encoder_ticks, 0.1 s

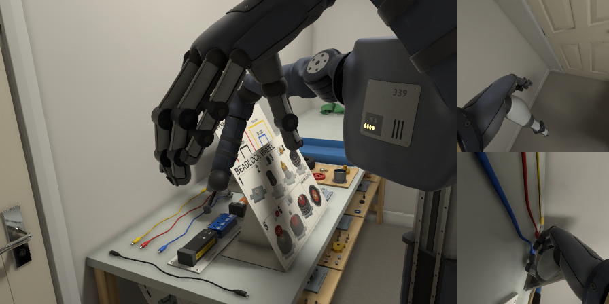R joints 41 80 -107 85 -144 77 -84, 149 -688 4, -73 -29 -62, 36 -93 1, 1, tips 18 35 105, 18 59 107, 6 43 72, -10 40 64, -21 39 57. L joints 81 34 -33 96 53 -115 35, 575 236 502, 0 0 -100, -100 0 0, 96, tips 15 12 123, 21 -106 124, 4 -106 125, -13 -107 122, -28 -104 102. Torso joints 830. Camera 718 513 600, -42 -86 -31, -89 45 -4
2520,2955,828,3020,415,2928,1091,1,18,35,105,18,59,107,6,43,72,-10,40,64,-21,39,57,2972,2436,1668,3146,2647,737,2444,96,15,12,123,21,-106,124,4,-106,125,-13,-107,122,-28,-104,102,830

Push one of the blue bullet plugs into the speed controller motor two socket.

2518,2951,828,3014,417,2925,1089,5,17,31,107,18,62,108,6,43,74,-10,40,66,-21,39,60,2973,2435,1667,3145,2647,737,2444,96,15,12,123,21,-106,124,4,-106,125,-13,-107,122,-28,-104,102,830
